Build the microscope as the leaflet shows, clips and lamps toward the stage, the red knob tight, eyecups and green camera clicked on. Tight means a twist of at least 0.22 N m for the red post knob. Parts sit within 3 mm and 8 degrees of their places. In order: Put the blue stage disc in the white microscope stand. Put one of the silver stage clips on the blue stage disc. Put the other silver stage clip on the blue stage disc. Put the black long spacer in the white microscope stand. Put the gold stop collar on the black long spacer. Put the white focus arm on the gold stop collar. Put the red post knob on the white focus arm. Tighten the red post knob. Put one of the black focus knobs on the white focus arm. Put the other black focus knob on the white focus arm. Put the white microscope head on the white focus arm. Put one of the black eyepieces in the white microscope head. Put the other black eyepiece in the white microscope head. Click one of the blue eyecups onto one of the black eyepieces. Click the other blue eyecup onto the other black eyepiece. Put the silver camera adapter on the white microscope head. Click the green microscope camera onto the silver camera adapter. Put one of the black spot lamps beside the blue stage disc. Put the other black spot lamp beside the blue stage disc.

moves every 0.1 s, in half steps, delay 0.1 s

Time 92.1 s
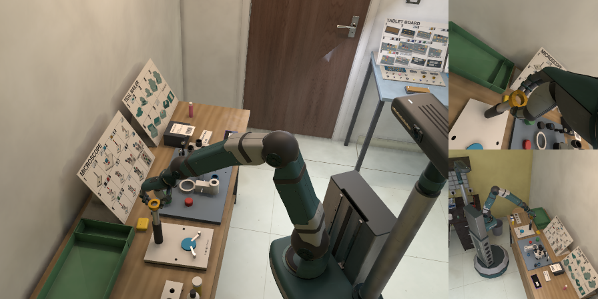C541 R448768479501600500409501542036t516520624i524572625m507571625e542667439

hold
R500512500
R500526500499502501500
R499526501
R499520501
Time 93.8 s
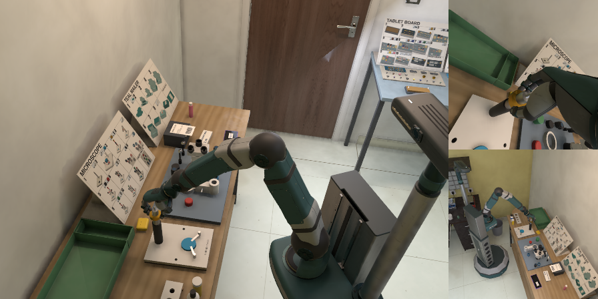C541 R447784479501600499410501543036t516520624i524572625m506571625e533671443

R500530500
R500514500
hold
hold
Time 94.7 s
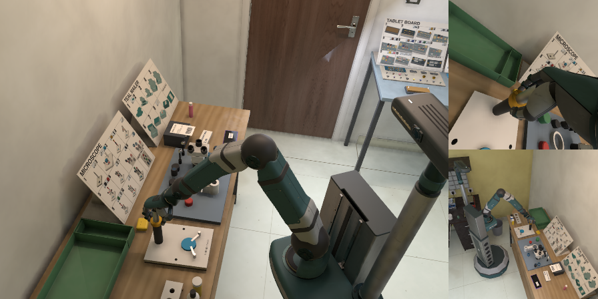C541 R447792479501600499410501543038t516519624i524573625m506572626e529674445

R500470500t500491500i500510500m500512500
R500446500t500491500
R500428500t499495500m500507500
R500422500
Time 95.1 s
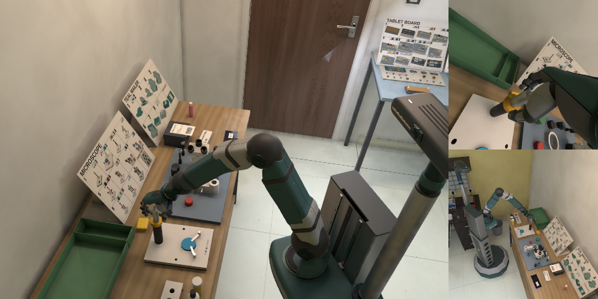C541 R447783479501600499410501543057t516510624i524582625m506583626e533672443

R500430500
R500446500
R500464500
R500478500
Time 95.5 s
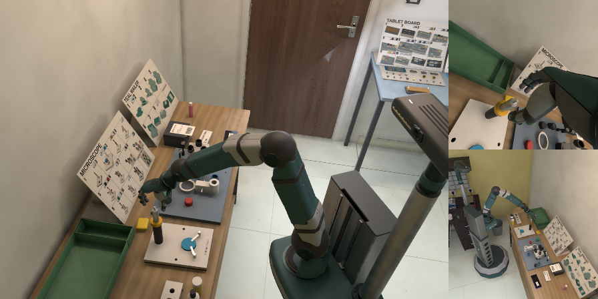C541 R447769479501600499410501543058t515510624i524583625m506584626e540667440

R500490500
hold
hold
R511468514497508503500t500505500i500495500m500495500
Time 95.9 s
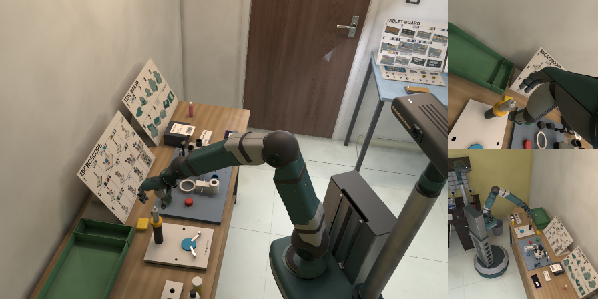C541 R447767479501600499410501543058t515510624i524583625m506584626e542667439

R525436531493520507500
R546434559490536513500t500505500i499499500m500499499
R562452584486550517500t501512499i499495500m500496499
R572484603486554517500t500503500i500498500m500497500
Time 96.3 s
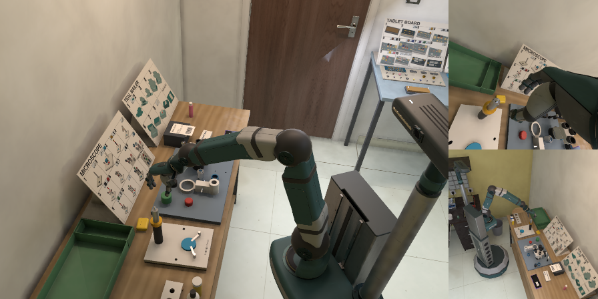C541 R454756488493600494420498560049t515515624i524579625m506580625e549664438

R573514610487552515500t500508499i500494499m500493499
R572540609490550515500t499495500i500502500m500501500
R570556610491548517500
R569566606494546517500
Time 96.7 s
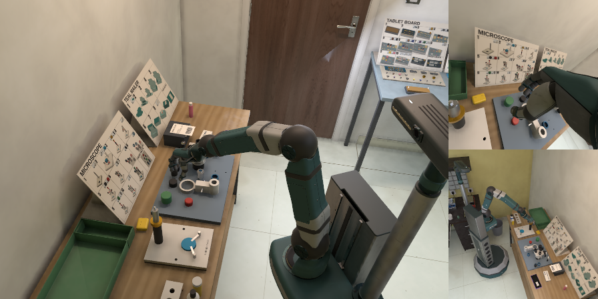C541 R468760510477597490450497586042t515520624i524576625m506576625e553663441

R568572601495544518500
R566578597494546523500
R564584594495548527500
R562592587495546530500
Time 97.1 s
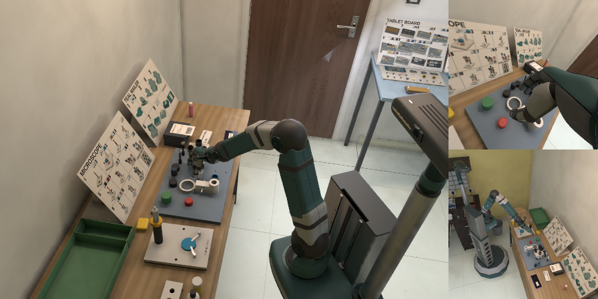C541 R480775531459591495483497598047t515516624i523578625m506579625e550668453

R558596577497542528500
R544594557498534524500
R531590537498524518500
R519578520500512511500
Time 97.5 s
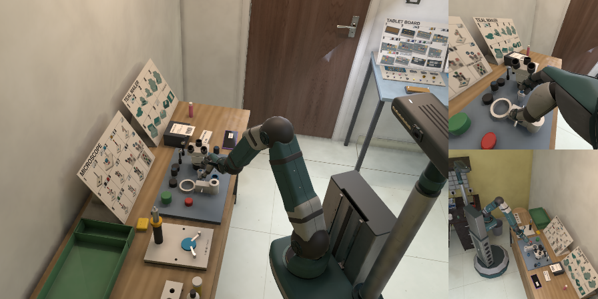C541 R489795545442581506511500599048t515516624i523578625m506579625e545678470

R511562509501504504500
R506542503
R504526501
R503512500500500500500
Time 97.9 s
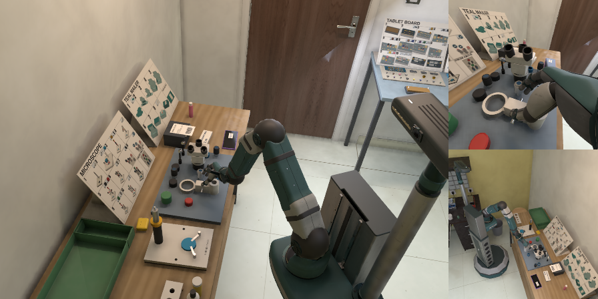C541 R491807547440580509515500599048t515516624i523578625m506579625e541688480

hold
R500500500
hold
R500504500
R500520500
R500534500
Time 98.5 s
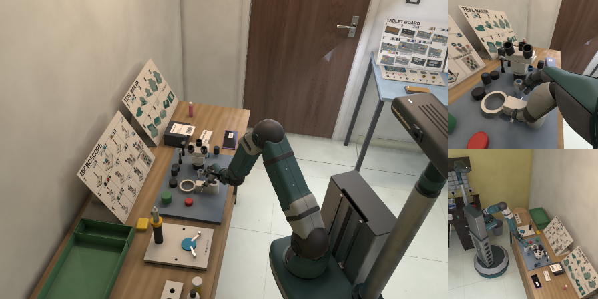C541 R491808547440580509515500599048t515516624i523578625m506579625e540689480

R500534500
R500524500
R501514499
hold
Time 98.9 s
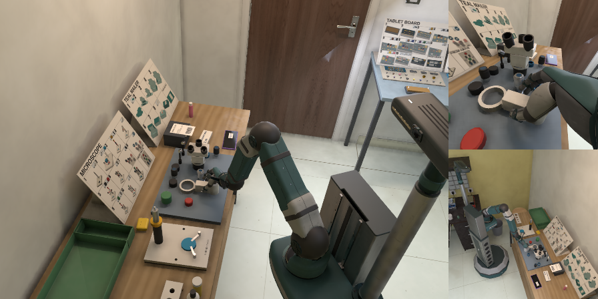C541 R491815547440580509515500599048t515516624i523578625m506579625e538694484

hold
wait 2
Rt500505500i500495500m500496500
hold
Ri500495500m500496500
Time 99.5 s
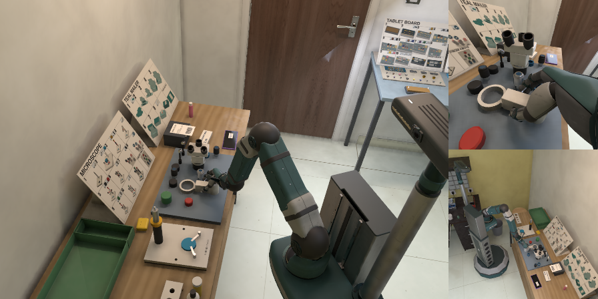C541 R491815547440580509515500599043t515518624i523576625m506577625e538694484

Rt500503500i500495500m500496500
Rt500503500i500495500m500496500
Rt500503500i500495500m500496500
Rt500503500i500495500m501496500
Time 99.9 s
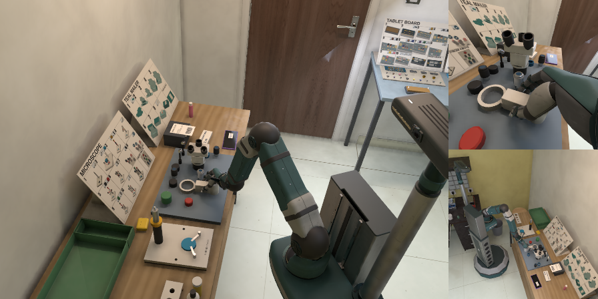C541 R491815547440580509515500599033t515522624i524570626m506571625e538694484

R500500500t500503501i500501500m501496501
Rt500503500m500496500
Rt500503499i500496499m500499499
Rt501514496i499489498m499493497
Rt502525492i498485496m499488495
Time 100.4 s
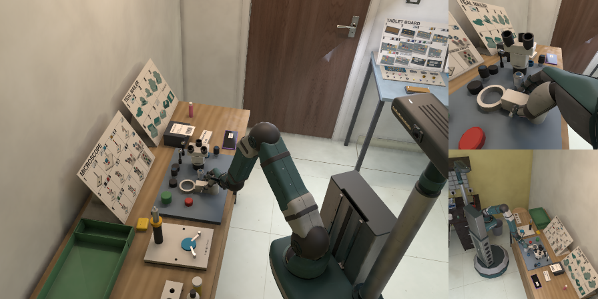C541 R491815547440580509515500599030t515524624i524569625m507569625e538694484

Rt503528491i498485496m499486495
Ri498484496
hold
Rt503528490
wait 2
R500498500
R500486500
R500472500
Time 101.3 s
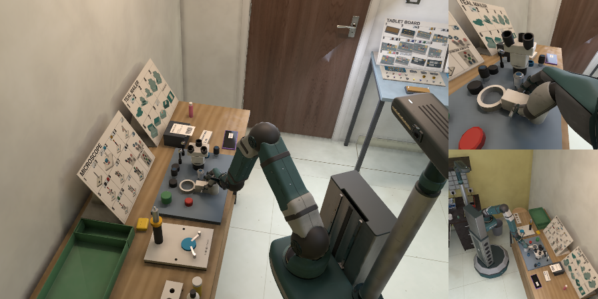C541 R491815547440580509515500599026t515526624i523567626m506567625e538694484

R500468500
R501474499
R500484500
hold
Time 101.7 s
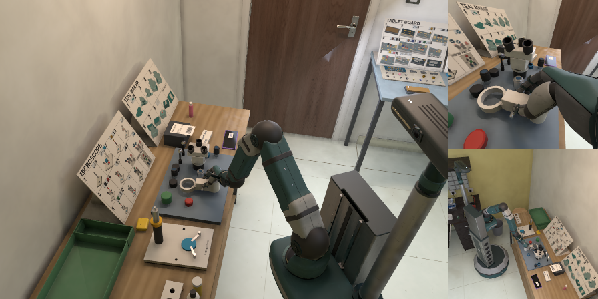C541 R491810547440580509515500599026t514526624i523567626m506568625e540691481

hold
R496462490500498500500
R490430479499496499500
R482414464496494499500
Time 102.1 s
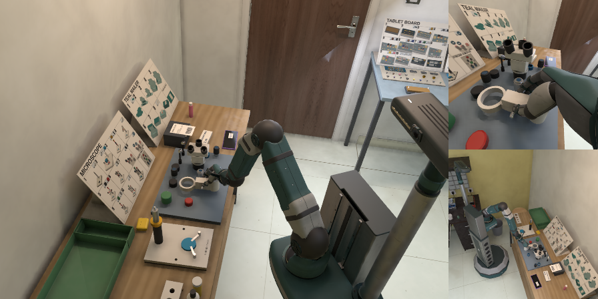C541 R490807547440580508514500599026t513526624i523567626m506568625e541688479

R475414452494490497500
R468418444494488497500
R466422439494488497500
R463424436494486497500
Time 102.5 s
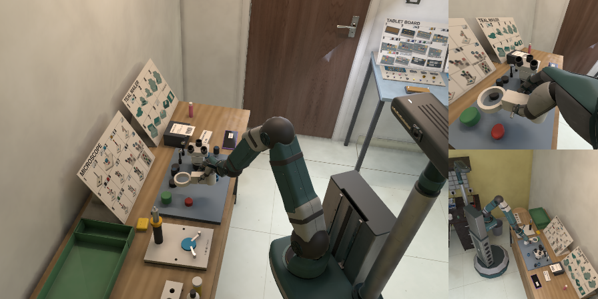C541 R486789537442581502508503600026t513526624i523567626m506568625e545675466

R460426436494486497500
R457426436496486499500
R456424437497486500500
R453426437500486503500
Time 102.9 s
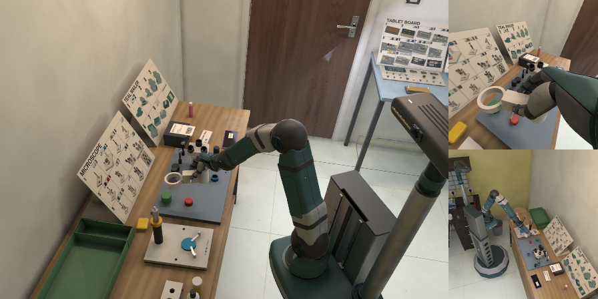C541 R478774524443582494498507600026t513526624i523567626m506568625e551667451

R450428437501484504500t506528490i498484494
R446434436501484504500
R442440434503482506500
R437448430503482506500
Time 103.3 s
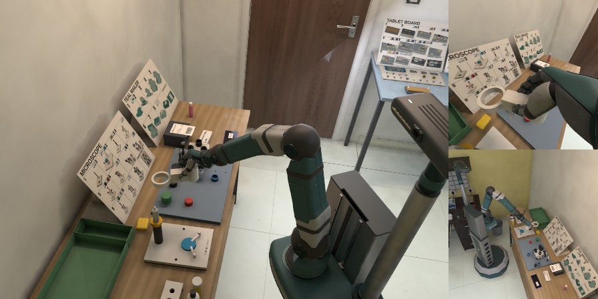C541 R468759510443581488487506599026t514526624i523567625m506567625e556663441

R436456425503480506500
R435466424503480506500
R435476421501480504500
R432488418501480504500
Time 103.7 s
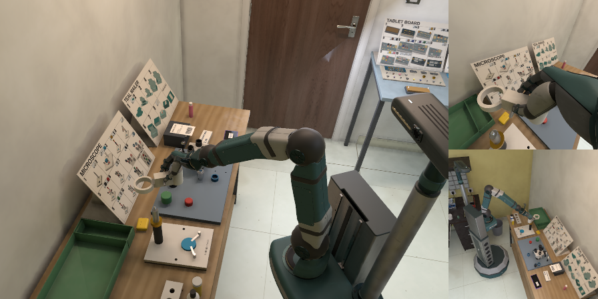C541 R455750495442579482473503596026t515526624i523567625m506567625e557662436

R433500420501480504500
R443520430501482504500
R457536444500486503500
R474544464500492503500
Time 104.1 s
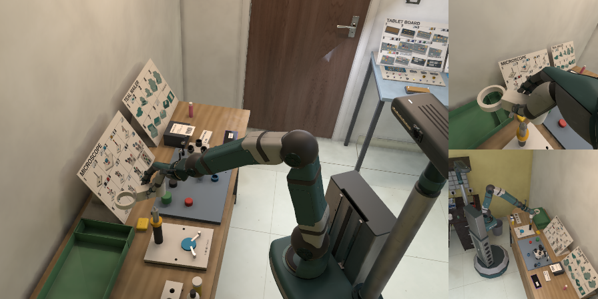C541 R441752478444578473458501591026t515526624i523567625m506567625e550663435

R488544484
R497532494
R500520497
R501508499500500500500
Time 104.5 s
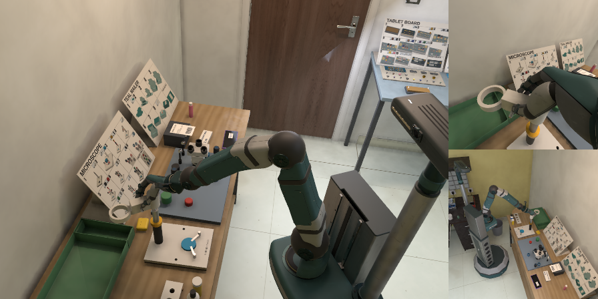C541 R438760474444578472456500590026t515526624i523567625m506567625e545665437

hold
hold
hold
R503510500501498499500
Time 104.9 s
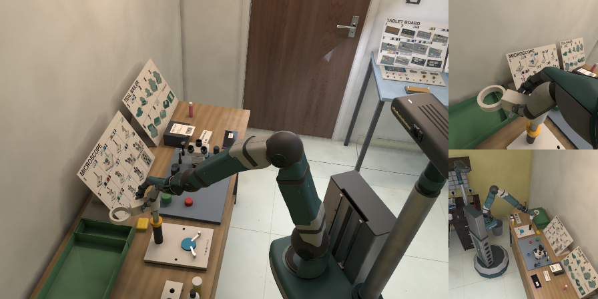C541 R438761474444578472456500590026t515526624i523567625m506567625e544665437

R503524500503496497500
R501522499
R501512499500498497500
hold
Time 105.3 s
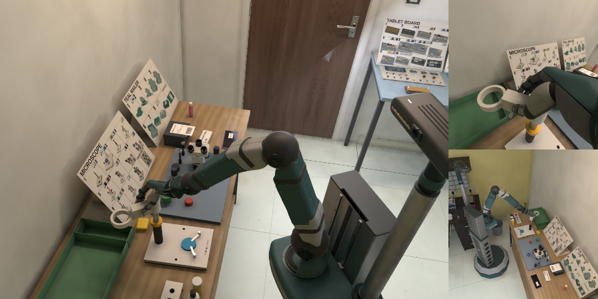C541 R438766474446579472454500589026t515526624i523567625m506567625e542666438

hold
Rt503528490i499485495
hold
hold
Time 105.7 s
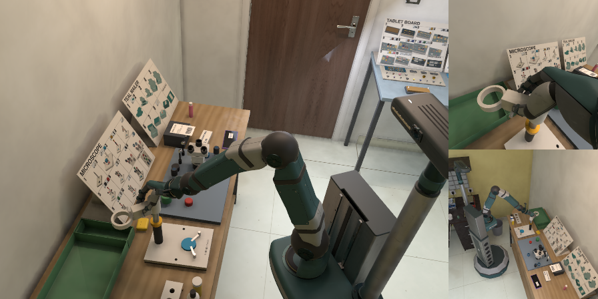C541 R438766474446580472454500589026t514526624i523567625m506567625e542667438

hold
R501502501
R501508501
R500510500
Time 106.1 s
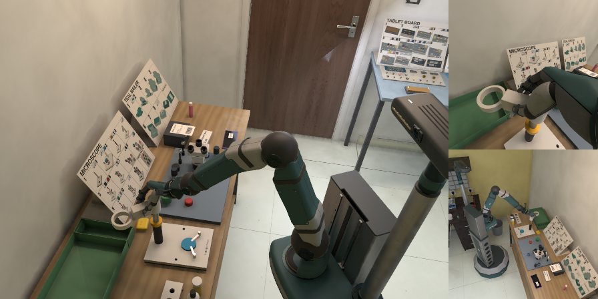C541 R438767474446580472454500589026t514526624i524567625m506567625e541667439

R500506500
R501502501
hold
R501498499
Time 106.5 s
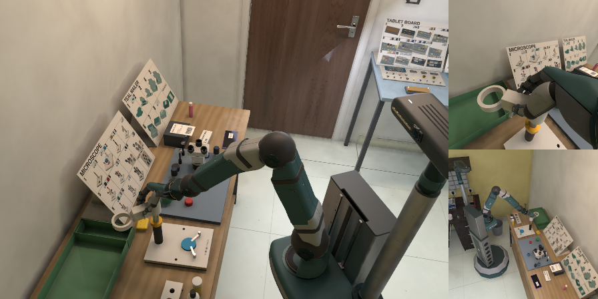C541 R438769474446580472454500589026t515526624i524567625m506567625e540667439

hold
R500498500501500501500
R501504501499502504500
R501510501497504506500
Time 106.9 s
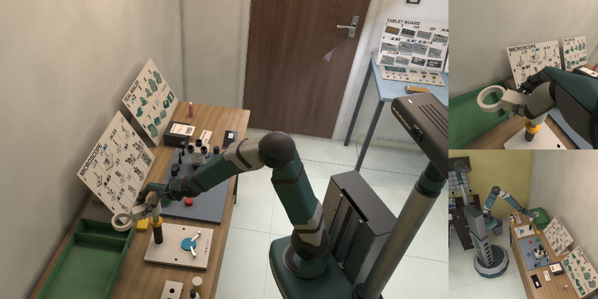C541 R438769474446579472454500589026t515526624i524567625m506567625e540667439

R501508501499502504500
hold
hold
R501508499500502503500
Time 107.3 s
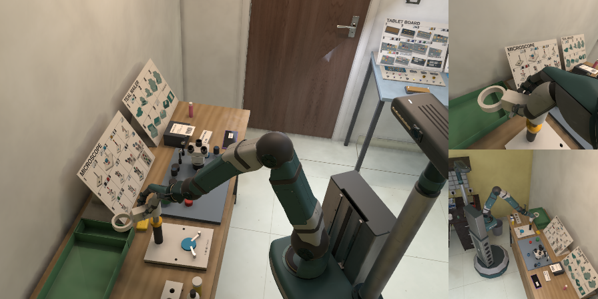C541 R438771475443578472456500590026t515526624i524567625m506567625e539668440

R500516500499502504500
R500520500499502504500
R500516500499502504500
R501508499499502504500
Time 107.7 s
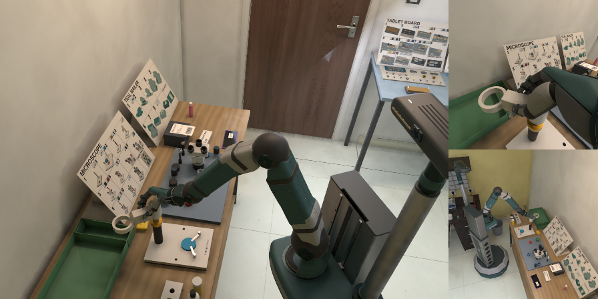C541 R438775475441576472457500590026t515526624i524567625m506567625e536669441

hold
hold
hold
R500510500
R500524500
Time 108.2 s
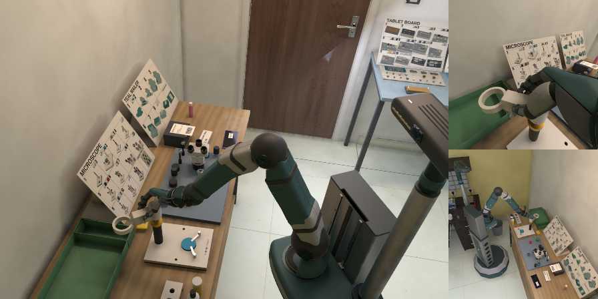C541 R438775475440575473458500591026t515526624i524567625m506567625e535670441

R500528500
R503522500
R501512499
hold
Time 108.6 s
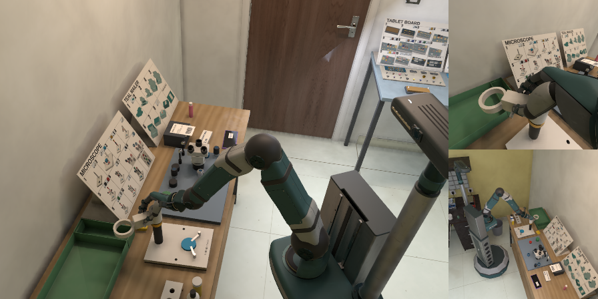C541 R438781475440575473458500591026t515526624i524567625m506567625e531673443

hold
R500498500500500500500t503522494i498488497m500490497
Rt501507498i499496499m500497499
R500496500t500499500i500501500m500501500
R500492500t500497500i501503500m500503500
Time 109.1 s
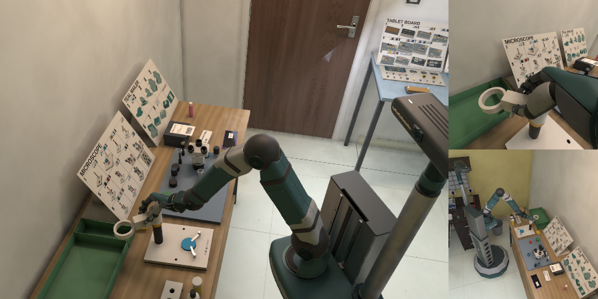C541 R438782475440575472458500591028t514525624i523567626m506568625e531673443

R501478499t500496500i500505500m500505500
R501468499t501489500i500511500m500512500
R500470500t501490500m500509500
R500480500t501494500
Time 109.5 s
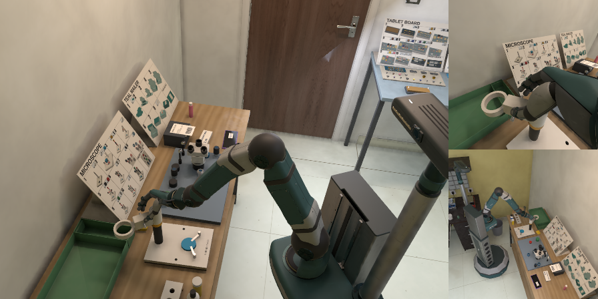C541 R438777475440575473458500591044t514517624i523576626m506577625e534671442

R500490500t500499500
hold
R500500500
hold
R499496499503498497500t500507500i500494500m500494500
